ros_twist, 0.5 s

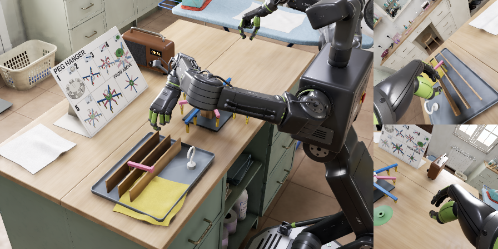R 486 -379 221, 0 26 -97, 99 12 3, 15, tips 15 31 125, 24 62 125, 6 62 125, -10 41 66, -21 39 59. L 514 283 167, 1 1 -100, -14 -99 -1, 19, tips 15 -30 125, 23 -64 126, 7 -64 126, -10 -41 66, -22 -39 60. Base. Camera -228 1393 1162, 40 -69 -60, -87 -50 0

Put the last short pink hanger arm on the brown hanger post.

right_twist: {linear: {x: 0.000, y: 0.001, z: 0.000}, angular: {x: 0.00, y: 0.00, z: 0.00}}
right_gripper: {position: 0.016}
right_thumb: {thumb_x: 0.000, thumb_y: 0.000, thumb_z: 0.000}
right_index: {index_x: 0.000, index_y: 0.000, index_z: 0.000}
right_middle: {middle_x: 0.000, middle_y: 0.000, middle_z: 0.000}
right_ring: {ring_x: 0.000, ring_y: 0.000, ring_z: 0.000}
right_little: {little_x: 0.000, little_y: 0.000, little_z: 0.000}
left_twist: {linear: {x: -0.009, y: 0.196, z: -0.010}, angular: {x: -0.02, y: 0.02, z: 0.35}}
left_gripper: {position: 0.019}
left_thumb: {thumb_x: 0.000, thumb_y: 0.000, thumb_z: 0.000}
left_index: {index_x: 0.000, index_y: 0.000, index_z: 0.000}
left_middle: {middle_x: 0.000, middle_y: 0.000, middle_z: 0.000}
left_ring: {ring_x: 0.000, ring_y: 0.000, ring_z: 0.000}
left_little: {little_x: 0.000, little_y: 0.000, little_z: 0.000}
cmd_vel: {linear: {x: 0.000, y: 0.000}, angular: {z: 0.000}}
